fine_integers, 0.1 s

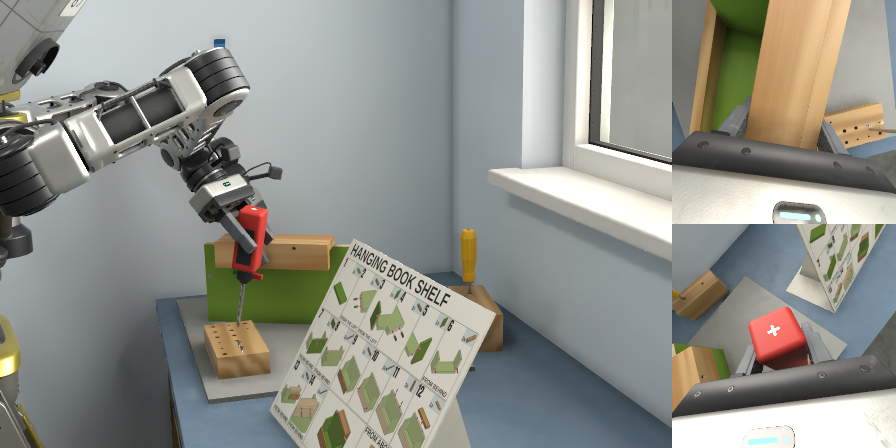R 437 -73 236, 43 -53 -73, -78 -62 -1, 48. L 526 126 159, 35 -24 -91, -58 -82 -1, 76. Base. Camera -93 -1554 613, 41 89 -22, 91 -42 -3
43687,-7294,23631,23940,-11670,9599,4837,52606,12573,15898,28133,-8986,6220,7559,0,0,0

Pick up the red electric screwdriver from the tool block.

43660,-7273,23715,23944,-11673,9597,4026,52607,12581,15898,28149,-8971,6237,3560,0,0,-3
